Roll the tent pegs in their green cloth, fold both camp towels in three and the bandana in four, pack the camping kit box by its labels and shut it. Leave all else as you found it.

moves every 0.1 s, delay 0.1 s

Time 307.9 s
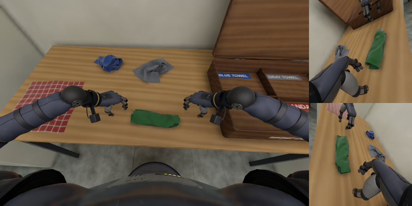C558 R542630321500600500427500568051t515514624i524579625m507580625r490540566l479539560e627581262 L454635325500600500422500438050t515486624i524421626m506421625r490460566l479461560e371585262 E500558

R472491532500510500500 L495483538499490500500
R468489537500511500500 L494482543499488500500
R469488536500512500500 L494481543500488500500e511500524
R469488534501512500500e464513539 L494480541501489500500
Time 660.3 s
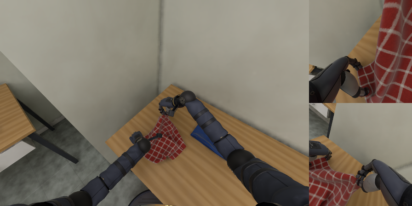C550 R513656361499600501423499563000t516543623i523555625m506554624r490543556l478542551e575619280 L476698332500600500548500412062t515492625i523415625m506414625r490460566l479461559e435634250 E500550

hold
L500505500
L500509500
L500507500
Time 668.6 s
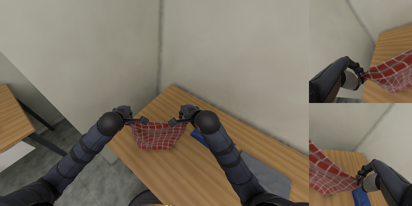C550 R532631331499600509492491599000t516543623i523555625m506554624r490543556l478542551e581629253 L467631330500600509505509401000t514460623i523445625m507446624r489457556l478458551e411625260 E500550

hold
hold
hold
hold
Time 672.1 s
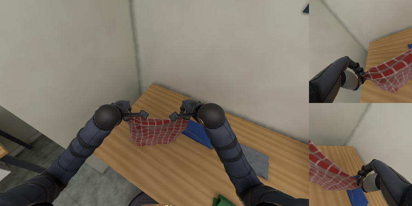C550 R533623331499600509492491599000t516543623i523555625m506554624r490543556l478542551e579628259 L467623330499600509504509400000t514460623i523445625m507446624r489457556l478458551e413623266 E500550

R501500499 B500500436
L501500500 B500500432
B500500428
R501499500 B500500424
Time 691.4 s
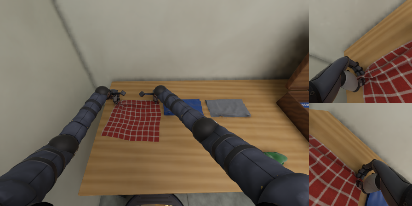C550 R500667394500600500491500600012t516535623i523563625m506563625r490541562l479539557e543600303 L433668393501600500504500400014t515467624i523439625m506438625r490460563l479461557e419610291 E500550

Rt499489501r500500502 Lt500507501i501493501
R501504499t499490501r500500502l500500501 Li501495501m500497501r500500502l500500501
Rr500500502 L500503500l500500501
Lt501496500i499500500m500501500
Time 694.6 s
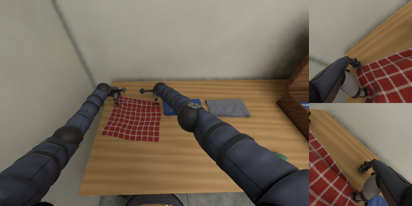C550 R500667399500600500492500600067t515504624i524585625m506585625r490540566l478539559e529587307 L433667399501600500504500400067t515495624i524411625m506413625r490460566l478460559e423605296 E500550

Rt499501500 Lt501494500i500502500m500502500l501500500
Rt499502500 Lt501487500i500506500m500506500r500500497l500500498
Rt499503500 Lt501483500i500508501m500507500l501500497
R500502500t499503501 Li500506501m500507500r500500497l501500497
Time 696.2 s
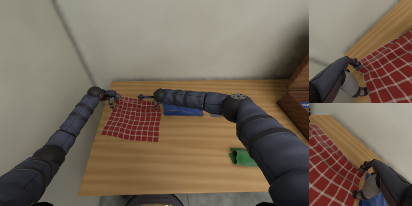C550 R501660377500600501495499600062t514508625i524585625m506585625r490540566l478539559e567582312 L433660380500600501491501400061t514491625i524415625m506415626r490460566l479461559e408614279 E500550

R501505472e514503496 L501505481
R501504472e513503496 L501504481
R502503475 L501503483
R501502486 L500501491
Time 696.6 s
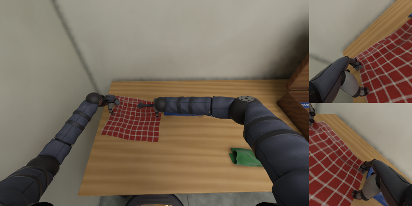C550 R502661365500600501495499600062t514508625i524585625m506585625r490540566l478539559e573583310 L433662372500600501491501400061t514491625i524415625m506415626r490460566l479461559e405617272 E500550

L500501498
hold
hold
hold
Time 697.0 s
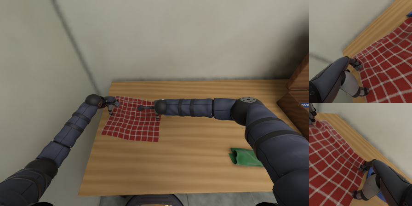C550 R502662364500600501495499600062t514508625i524585625m506585625r490540566l478539559e573583310 L433662372500600500491500400061t514491625i524415625m506415626r490460566l479461559e405617271 E500550

hold
R500499499
hold
hold
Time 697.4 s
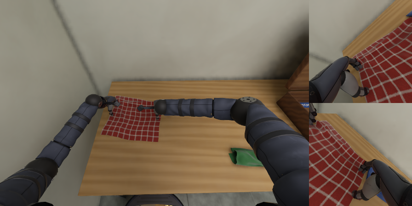C550 R502662364500600501495499600062t514508625i524585625m506585625r490540566l478539559e573583310 L433662372500600500491500400061t514491625i524415625m506415626r490460566l479461559e405617272 E500550

R499504500500502500500 L501504500500502500500
R498508500500504500500 L501508501500503500500
R497510500500505500500 L501509502500503500500
R497510501500505500500 L502509502500503500500
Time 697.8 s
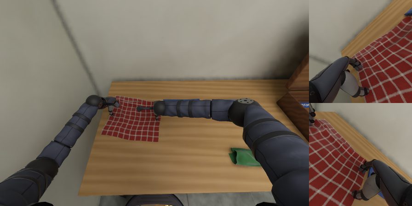C550 R501664364500600500500500600062t514508625i524585625m506585625r490540566l478539559e571585310 L434665372500600500487500401061t514491625i524415625m506415626r490460566l479461559e405617272 E500550

R498510500 L502510501
R499509500 L501510500
R501506500 L500506499
Rt501500500
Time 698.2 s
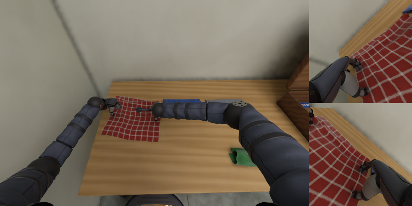C550 R500667365500600500502500600062t514508625i524585625m506585625r490540566l478539559e569588310 L434667373500600501486501401061t514491625i524415625m506415625r490460566l479461559e406617273 E500550

Rt501500500 Lt501500499
hold
Lt501501500
Ri500499500m500499501 Lt501499500i500501500m500501500
Rt501504500i500495500m500495501 Lt501494500i500505500m500505500
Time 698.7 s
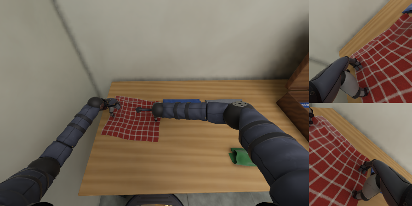C550 R500667365500600500502500600062t515508625i524585625m506585625r490540566l478539559e569588310 L434667373500600501486501401061t515491624i524415625m506415625r490460566l479461559e406617273 E500550

hold
Rt500504500i500496500m500495500 Li500504500m500505500
Rt500504500 Lt500494500m500502500r500500499
Rt500504500i500498500 Lt501489500i500504500m500504500r500500497l500500498
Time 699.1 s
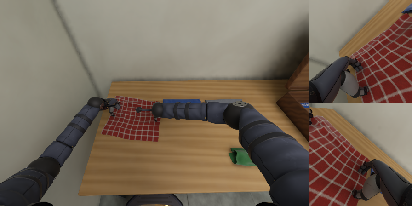C550 R500667365500600501502499600055t515510624i524580625m506580625r490540566l478539559e569588310 L434667373500600501486501401052t515487624i524420625m506420625r490460566l479461559e406617273 E500550

Rt501509499i499495499m500496499r500500498l501500498 Lt501486499i500507499m500506499
Rt501514499i499493500m500493499r500500497 Lt501487498i500507499m500506499r500500497l501500497
Rt501514499i499494500m500493499l501501497 Lt500492499i500505500m500504500r500500497
Rt500508500i500496500r500500497 Lt500499500l501499498
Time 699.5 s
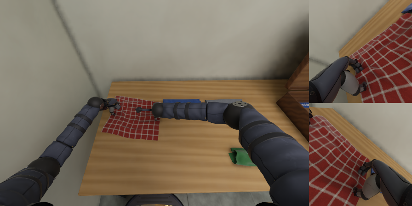C550 R500667365500600500502500600038t516521624i523574625m506574624r490540563l479539557e569588310 L434668373500600501486501401032t516474623i524427624m506426624r491460562l479461556e406617273 E500550

Rt500508499i500493499m500494499r500500497l501501498 Lt500496500i500504500m500504500r500500497l500500498
Rt500508498i500493499m500494499l500500498 Lt500494499i500505499m500505499l500500498
Rt500506499m500495500r500501497l500500498 Lt500496500i500504500m500503500r499500497l500500498
Rt500501500l500500498 Lt500500501r499499498l500499498
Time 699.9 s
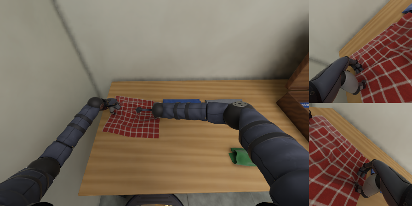C550 R500668365500600501502499600022t516530622i523567624m506567623r490540560l479540554e569588309 L434668373500600501486501401023t516470622i524431624m506431624r490460559l479460554e406617272 E500550

Rt500498501m500499501r500501498l500501498 Lt500503501
Rt500497501i500499501m500500501r500501499l500501499 Lm500501501r500498501l500499500
Rt500496501r500501501l500500501 Lr500499502l500500502
Rr500500502l501499502 Lt500503501r500500503l500501503
Rr500499503l501499503 Lr500501503
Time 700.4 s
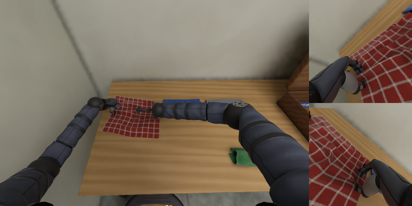C550 R500667365500600501502499600024t516527623i523566625m506566625r490542559l478541553e569588309 L434668373500600501486501401025t515471623i524432625m506431625r490458559l478459554e406617272 E500550

Rr500499503 Lr500501503l501501502
Lt500500501i500501500m500501500l501500502
Rt499495501i501504501m500504501r500500502l500500502 Lt500496499i500504500m500503499l501500501
Rt499491501i501510501m500509501r500500502l500499502 Lt500491498i499506499m500505498r500499498l500499498
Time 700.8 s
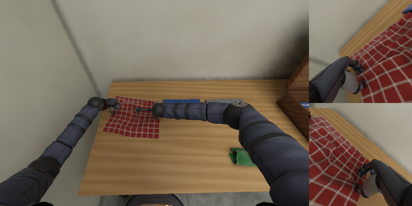C550 R500667365500600501502499600025t516527623i523566625m506567625r490541562l479540556e569588309 L434667373500600501486501401023t515471624i524433625m506432625r490459563l479460557e406617273 E500550

Rt500488501i501513500m500512500r500499503l500499503 Lt501490498i499506499m500505499r500500497
Rt500489501i500512500m500510500r500500502l500500502 Lm500504499r500500497
Rt500491500i500508499m500508500r500500502 Lt500496499i500503500m500503500r500500497l500499498
Rt500492500i500503500m500503500l500500501 Lt500499500l500499498
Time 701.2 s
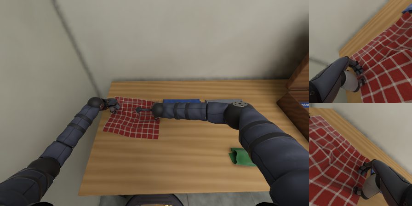C550 R500667365500600501502499600047t515518624i524579625m506579625r490540565l479539559e569588309 L434668373500600501486501401008t516461622i523439624m506438623r490459560l479460554e406617272 E500550

Rt500493500i500499500m500501500 Lt499502501m500500501r500499497l500499498
Lt499504502
Rm500499500 Li501499501r500499500
Rt500501500 Lt500503501r500500502l501501502
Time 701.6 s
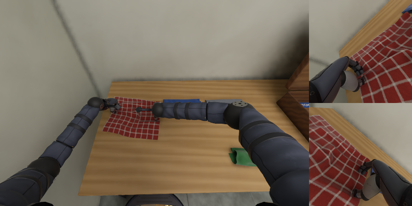C550 R500667365500600501502499600053t515512624i524580625m506580625r490540566l478539560e569588309 L434668373500600501486501401008t516462623i523440624m506438624r490458557l478458552e406617272 E500550

Rt500508500i500497500m500497500r500500499l501500499 Lt500504501m500500501r500500503
Rt501513499i500495500m500495500r500500497l501500497 Lr500501503l501501503
Rt501515498i499494499m500494499 Lr500501503l500501503
Rt501510499i500495500r500500497l501500497 Lt500503501r500501503
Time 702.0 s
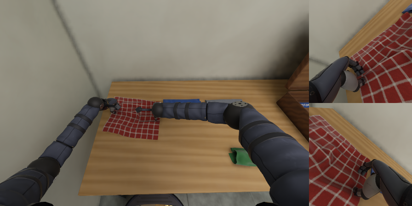C550 R500667365500600501502499600038t515523623i524575625m506575625r490540564l479539557e569588310 L434668373500600501486501401010t515464623i524440625m506439625r490459561l479460555e406617273 E500550

Rt500503500i500497500m500498500 Lt500501500l500501502
Rt500495501i500501501m500502501l500500499 Lt500496499i500502500m500502499
Rt499487501i500508500m500508501r500500502l500500502 Lt501492498i499504499m500504498r500499498l500499498
Rt499482501i500512500m500512501 Lt501491498i499505499r500500497l501499498
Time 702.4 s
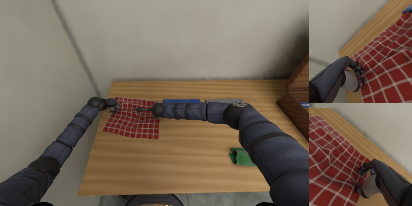C550 R500667365500600501502499600039t515522624i523575625m506576625r490540562l479539556e569588309 L434668373500600501486501401005t516461622i523442624m506441624r490459562l479461557e406617272 E500550

Rt500484501i500512500m500511501l500500502 Lm500503499r500500497l501499498
Rt500487500m500509500r500500502l500500502 Lt500496499m500503500r500500497l500499498
Rt500491500i500502500 Lt500496499i500503500l500500498
Rt500491500m500505500 Li500504499m500503499r499499497l500500498
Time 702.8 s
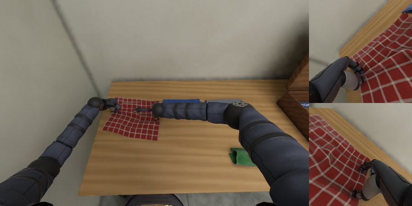C550 R500667365500600501502499600064t515508624i523587625m506587625r490540565l479539559e569588309 L434668373500600501486501401000t516458622i523444624m506443624r490459559l479459554e406617272 E500550

Lm500503499l500499498
Lt500498500i500502500m500502500l500499498
Rt501498500 Lt499500500i500501500m500500501r500498499
Rt501506500i500497500m500498500l500500499 Lt499502500r500499501l501500500
Rt501512500i500494500m500495500r500500497l500500498 Lt499502501r500500502l501501502
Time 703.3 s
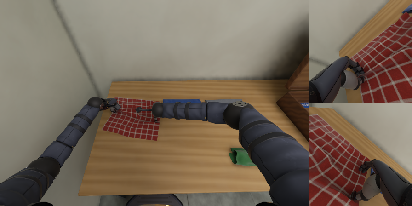C550 R500667365500600500502500600066t515506625i523586625m506587625r490540566l479539559e569588309 L434668373500600501486501401000t516459622i523445624m506443625r490457557l478458551e406617272 E500550

Rt501514500i500494500m500494500l501500497 Lt500503501i500500501r500501503l500501503
Ri500495500m500494500r500500497 Lm500499500r500501503l500501503
Rt500506500i500497500m500496500r500500497l501501497 Lt500501500r500501503l500501503
Ri500497500m500497500 Lt500495499i500501499m500502499
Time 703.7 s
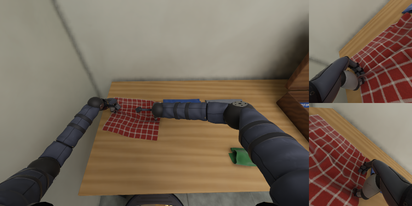C550 R500667364500600500502500600050t515516625i523579625m506581625r491540562l479539556e569588310 L434667373500600501486501401002t515461623i523446625m506443624r490459560l478460555e406617273 E500550

Rm500497500r500501498l500501498 Lt501491497i499504498m500505498r500500499l501500499
Ri500498500r499501499 Lt501491497r500500497l501499498
Rt500502500r499501500l500500501 Lt501492497l501499498
Rr500500502l500500502 Lr500499497l500499498
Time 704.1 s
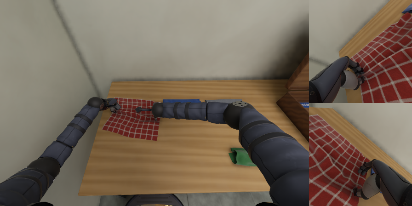C550 R500667364500600500502500600047t515515625i523577625m506578625r490541560l479540555e569588310 L434668373500600501486501401000t515459623i523446624m506445624r490459559l479459554e406617273 E500550

Ri500499500 Ll500500498
Rr500500502l500499502 Ll500499498
Rr500500502 Lr500499499
Rt500501500l500500502 Ll500499499
L500500500
Rr500500501 L501496500r499499499
L501492500
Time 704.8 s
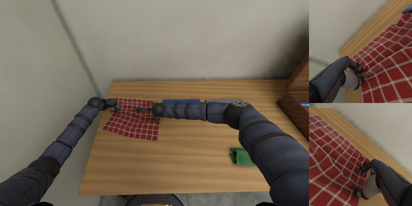C550 R500667364500600500502500600047t515515625i523576625m506578625r490541564l479540558e569588310 L434667373500600501486500401000t515458623i523446624m506446624r490457556l478458551e406617272 E500550

L501490500
L501490499
L502491498
L502491498
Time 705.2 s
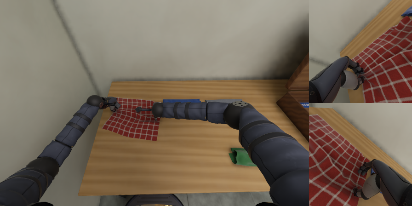C550 R500667364500600500502500600047t515515625i523576625m506578625r490541564l479540558e569588309 L435663372500600501486501401000t515458623i523446624m506446624r489457556l478458551e405617272 E500550

Rr500500501 L502491498
L501491498
L502492498e494497500
Rl500499501 L501495499
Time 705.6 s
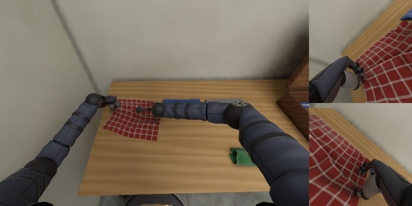C550 R500667364500600500502500600047t515515625i523576625m506578625r490540565l479540558e569588309 L435659371500600501486501401000t515458623i523446625m506446624r489457556l478458551e403616272 E500550

L500498500
hold
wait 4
L501501501
hold
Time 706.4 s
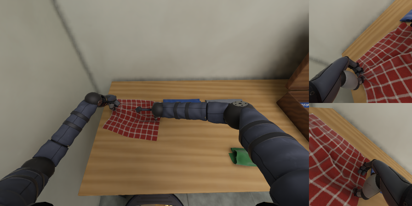C550 R500667364500600500502500600047t515515625i523576625m506578625r490540565l478539559e569588309 L436658371500600500486500401000t515458623i523446624m506446624r489457556l478458551e403615272 E500550

L500500501
hold
L500500501
hold
R501500499 L501498499
R501497499 L501496498
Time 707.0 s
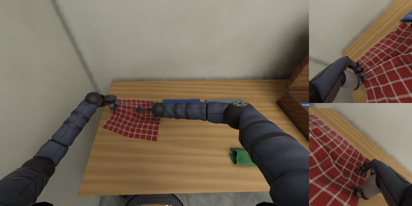C550 R500667364500600500502500600047t515516625i523576625m506578625r490540565l478539559e569587309 L436657371500600500486500401000t515458623i523446624m506446624r489457556l478458551e403615272 E500550

R501494500 L500495498
R500492500t500497500i500504500m500503501r500500501e502493502 L500494497
R499492498t500491500i500510500m500509501 L502492496500499499500
R499493498m500508500 L503492495500497499500
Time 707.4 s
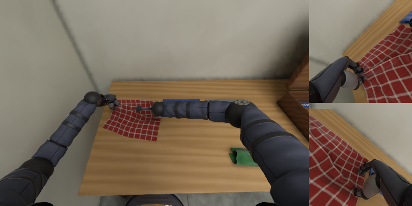C550 R500664364500600500502500600054t515513625i523581625m506581626r490540566l478539559e570586310 L436655369500600501487501401000t515458623i523446625m506446623r489457556l478458551e402615271 E500550

R500495498 L503492495500495500500
R499495498 L503492496500495500500
R499497498 L502495497
hold
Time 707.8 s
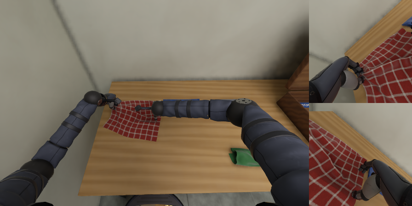C550 R500662363500600500502500600064t515507625i523586625m506586625r490540566l478539559e570585310 L437652368500600501492501400000t515458623i523446625m506446623r489457556l478458551e402616270 E500550

hold
hold
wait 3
L501499500
hold
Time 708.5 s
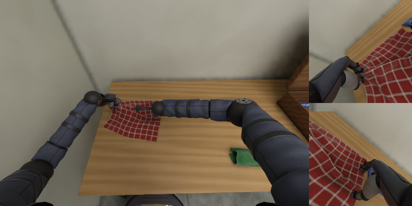C550 R500663363500600500502500600064t515507625i523586625m506586625r490540566l478539559e571585310 L437652367500600501492501400000t515458623i523446625m506446623r489457556l478458551e402616270 E500550

hold
L500500499
Rt500495500i500505500m500505500
Rt500494500i500506500m500506500
hold
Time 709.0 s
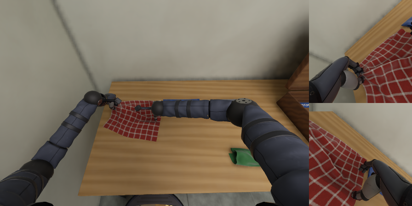C550 R500663363500600500502500600072t515503625i523590625m506590625r490540566l478539559e571585310 L437652367500600501492501400000t515458623i523446625m506446623r489457556l478458551e402616270 E500550

hold
hold
L500500500
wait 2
R500503498500501500500i500499500m500499500
R500506497500502500500t500505500i500497500m500497500r500500499
R500508496500502500500t501500500i500499500m500499500r499500500
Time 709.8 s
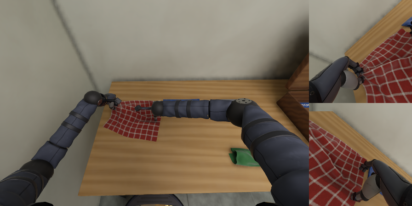C550 R500663362500600500503500600075t515501625i523591625m506592625r490540566l478539559e570586310 L437652367500600501492501400000t515458623i523446625m506446623r489457556l478458551e402616270 E500550

R500508496500502500500t500505500i500497500m500497500r500500499
R500509497t500500499i501500500m500501500r500500501
R500509499i500501500m500501500
R500506500t500498500i500501500m500501500
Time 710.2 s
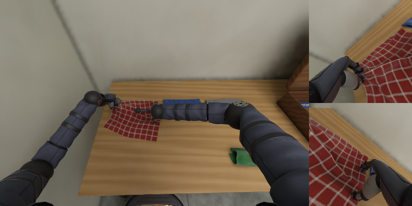C550 R500667361500600500505500600070t515505624i524589625m506590625r490540566l478539559e569588309 L437652367500600501492501400000t515458623i523446625m506446623r489457556l478458551e402616270 E500550

R501503499500501500500
hold
hold
Rt500504500i500496500m500496500
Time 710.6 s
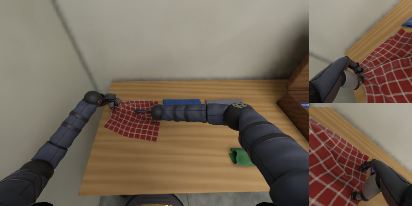C550 R500668361500600501506499600071t515504624i524590625m506590625r490540566l478539559e569589309 L437652367500600501492501400000t515458623i523446625m506446623r489457556l478458551e402616270 E500550

Ri500495500m500495500
Ri500495500
R501503499i500499500m500499500
Rt501509500i500497500m500497500r500500498l501500499
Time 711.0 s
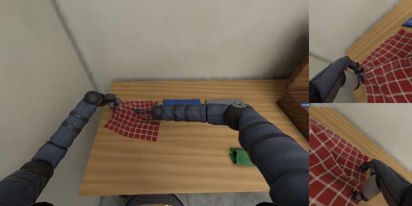C550 R500668361500600501506499600065t515506624i524585625m506586625r490540566l478539559e569589309 L437652367500600501492501400000t515458623i523446625m506446623r489457556l478458551e402616271 E500550

Rt501514500i500495500m500494500r500500497l501501497
Rt501515500i500494500m500493500r500500497
Rt501512499i500494499m500494499r500500497l501500497
Rm500495499r500500497l500500498
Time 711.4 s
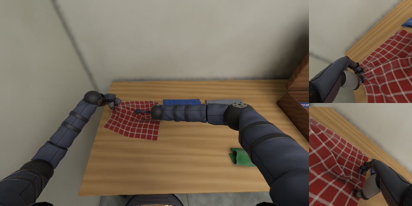C550 R500667361500600500506500600047t515517624i524579625m506579625r490540563l479540556e569589309 L437652368500600501492501400000t515458623i523446625m506446623r489457556l478458551e402616271 E500550

Rt500506499i500495500m500495500r500500497l500500498
R501503500t500495501i500501501m500501501r500500502l500500504
Rm500502501
R501503499t500493501i500503501
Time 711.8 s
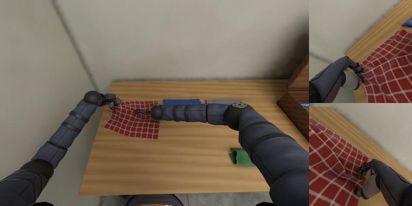C550 R500667361500600501506499600044t515519624i524577625m506578625r490540563l479539558e569589309 L437652367500600501492501400000t515458623i523446625m506446623r489457556l478458551e402616271 E500550

Rt500493500i500502500r500500502l500500502
Rt500493500i500502500r500500502
hold
hold
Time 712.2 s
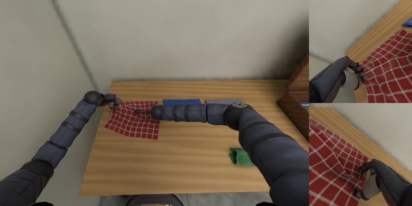C550 R500667361500600501506499600050t515513624i524579626m506578625r490540566l479539560e569589309 L437652367500600501492501400000t515458623i523446625m506446623r489457556l478458551e402616271 E500550

hold
Rt500503501i500496500m500496501
Rt500505500i500495500m500495500
R501503498t500505500i500495500m500495500
Rt500505500i500497500
Rt500505500
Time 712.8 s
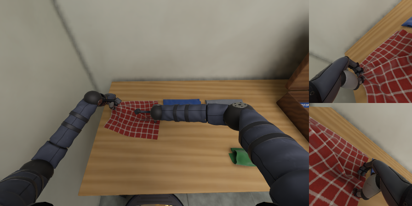C550 R500667361500600501506499600043t515516624i524574626m506573625r490540566l479539560e569589309 L437652367500600501492501400000t515458623i523446625m506446623r489457556l478458551e402616271 E500550

Rt500505500
Ri500497500m500498500
Rt501509499i500494499m500495499r500500498l500500498
Rt501514497i499492498m500493498r500500497l501500497
Rt501512498m500494499
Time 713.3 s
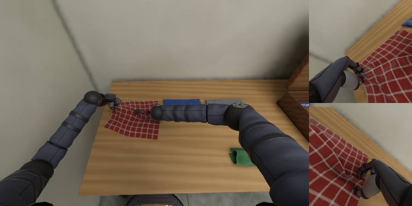C550 R500667361500600500506500600032t515522624i523569625m506569625r490540564l479539559e569589309 L437652367500600501492501400000t515458623i523446625m506446623r489457556l478458551e402616271 E500550

Rt501506499i500496500r500500497l501500497
Rt500500501i500499501r500500497
Rt500498501l500500498
Rt500498501m500499501r499501498l500501498
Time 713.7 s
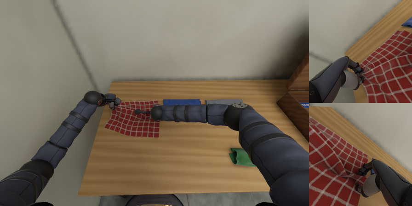C550 R500668361500600501506499600019t516530623i523564625m506565624r491540561l479539555e569589309 L437652367500600501492501400000t515458623i523446625m506446623r489457556l478458551e402616270 E500550

Rt500497501l500501499
Rt500501500i500497500m500497500r500501501
R501502498t500507499i500495500m500495499r500501500
R501502497t500509498i500494499m500495498r500501498l500501498
Rt500506499m500496499
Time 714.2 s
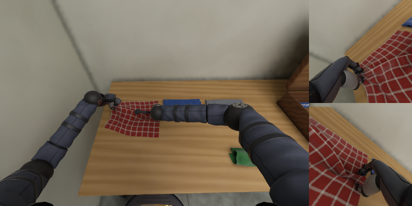C550 R500668360500600501506499600012t516533623i523561625m506560624r490541560l479540554e569589309 L437652367500600501492501400000t515458623i523446625m506446623r489457556l478458551e402616270 E500550

Rt500501500m500498500r500501498
Rt500497501m500500501
Rt500496501i500500501
Rm500501501r500500502l500499501
